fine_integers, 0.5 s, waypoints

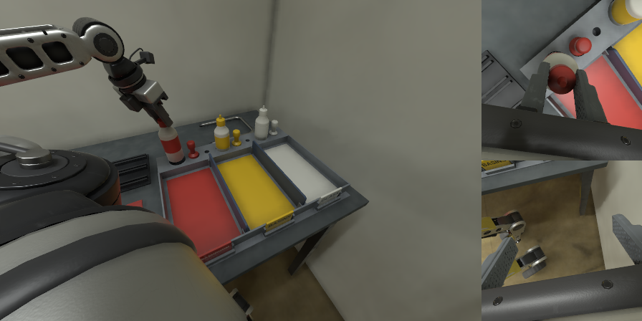R 379 -172 1054, 20 51 -84, 93 -36 0, 110. L 272 515 1009, 33 9 -94, 27 -96 0, 28. Base. Head 42 42. Camera 102 56 1241, 55 50 -67, 67 -74 0
37884,-17186,105404,-22593,-15433,-6740,11000,27233,51463,100879,-30179,-4178,-5396,2842,0,0,0,7328,7326

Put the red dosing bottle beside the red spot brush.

37885,-17195,105403,-22594,-15432,-6741,11000,27179,51406,100284,-30174,-4177,-5395,1861,-4,-1,2,7324,7327
